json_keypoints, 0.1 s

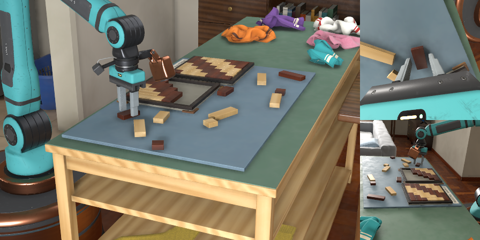R 521 -286 31, 0 0 -100, -78 63 1, 45. Camera 938 -1744 612, -17 91 -38, 98 18 -1
{"arm": {"points": [521.7, -286.4, 151.4, 546.3, -306.2, 31.3, 495.9, -265.8, 31.6]}}

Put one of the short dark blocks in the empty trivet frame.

{"arm": {"points": [520.9, -285.9, 152.1, 530.7, -293.7, 32.1, 511.5, -278.3, 32.1]}}
